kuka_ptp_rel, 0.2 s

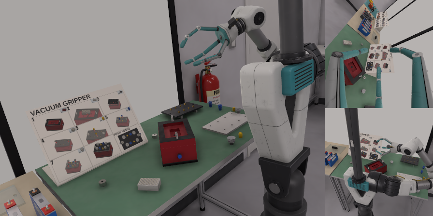R joints 61 56 -13 137 -78 68 -107, 366 -20 381, 38 85 -36, 88 -21 43, 78, tips 0 -45 199, 39 23 199, -39 23 199. Torso joints 305. Base. Camera -274 650 517, 74 -59 -33, -66 -74 -13

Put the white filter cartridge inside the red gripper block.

PTP_REL {A1 4.38, A2 0.39, A3 -8.89, A4 0.74, A5 1.13, A6 -2.65, A7 -1.22}
GRIP(78.0)
